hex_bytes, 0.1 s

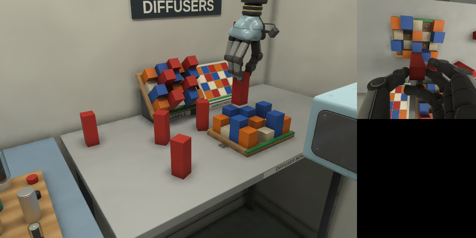R 210 210 872, -7 100 3, -83 -4 -56, 34, tips 0 -28 176, 30 37 178, 0 30 179, -30 -17 149. Base. Camera 1286, -1 40 92, 100 2 0

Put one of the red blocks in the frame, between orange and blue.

804806825800800800DF0800800800800800800800800800800800800800800800
